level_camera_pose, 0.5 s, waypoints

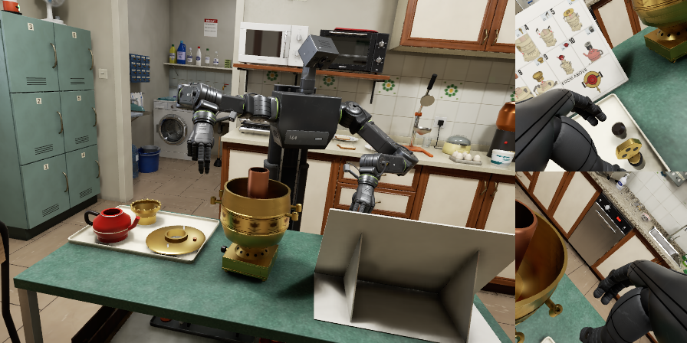R -121 246 829, 1 100 0, 3 0 -100, 36, tips 13 15 104, 20 64 105, 6 64 105, -8 34 55, -18 33 50. L 347 420 970, -24 97 4, 17 0 99, 60, tips 13 -2 105, 20 -73 105, 5 -76 105, -8 -34 55, -18 -33 50. Base. Camera 532, 2 29 96, 100 -8 0
R470561457501600500503500400036t500500500i500500500m500500500r500500500l500500500 L587605492476597504517500599060t500500500i500500500m500500500r500500500l500500500 B500500500

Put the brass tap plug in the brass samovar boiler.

R470561457501600500503499400036r500500499 L585613493476597504516500599032t500485500i500514500m500515500l500501500
